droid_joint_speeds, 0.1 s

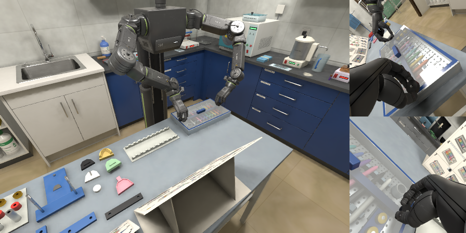R joints 74 39 -125 113 14 -64 112, 438 -143 54, 0 0 -100, 100 -3 0, 15, tips 15 20 104, 19 43 102, 5 53 104, -9 36 47, -18 35 43. L joints 82 39 -129 83 -34 31 86, 462 154 54, 0 0 -100, 8 100 0, 17, tips 13 -27 104, 21 -58 106, 6 -54 106, -8 -36 47, -18 -35 43. Torso joints 890. Base. Camera 1024 -654 647, -63 49 -60, 61 79 0

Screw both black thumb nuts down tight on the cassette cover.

[0.01, 0.09, -0.02, 0.07, -0.04, 0.00, -0.01, 0.66, -0.011, -0.050, 0.003, 0.010, 0.091, 0.015, 0.000, 0.047, 0.002, 0.001, -0.011, 0.025, 0.000, 0.000, 0.000, 0.00, 0.00, 0.00, 0.00, 0.00, 0.00, 0.00, 0.98, 0.000, 0.000, 0.000, 0.000, 0.000, 0.000, 0.000, 0.000, 0.000, 0.000, 0.000, 0.000, 0.000, 0.000, 0.000, 0.000, 0.000, 0.000, 0.00]
